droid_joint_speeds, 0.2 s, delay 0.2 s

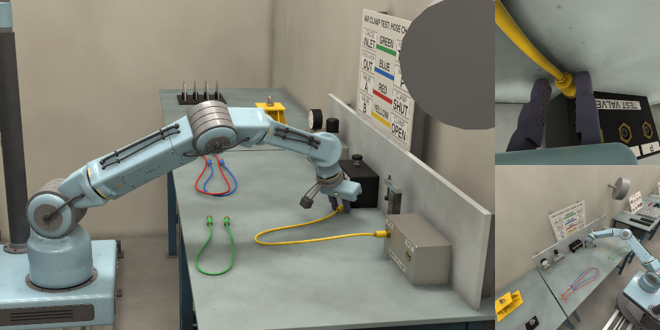R joints 15 57 42 68 -41 50 -34, 761 114 875, 33 29 -90, -67 74 0, 27. Torso joints 429. Base. Camera 248 -1554 1519, 15 94 -30, 99 -16 2

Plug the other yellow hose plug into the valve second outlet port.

[0.01, 0.01, 0.00, -0.03, 0.00, 0.02, -0.03, 1.00, 0.000, 0.000, 0.000, 0.00]
